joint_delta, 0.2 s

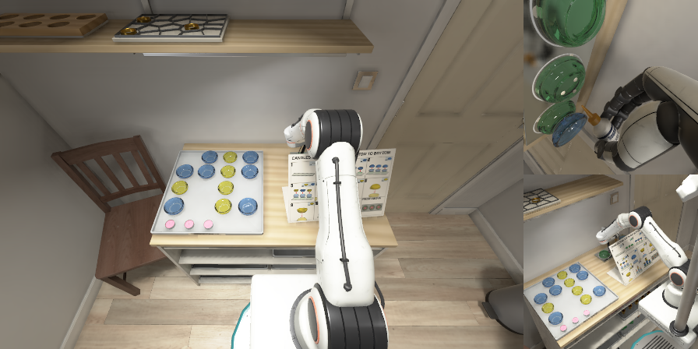R joints -1 52 84 -111 51 17, 804 -203 130, 5 -96 -29, 91 16 -38, 27, tips 22 40 177, 34 88 178, 9 89 178, -14 61 80, -31 59 72. Torso joints 586. Base. Head 0 50. Camera 19 156 828, 64 0 -77, 0 -100 0

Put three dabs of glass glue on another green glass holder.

R480467514551471508485t500508498i500497499m500496498r500500501l501499501 B500500500
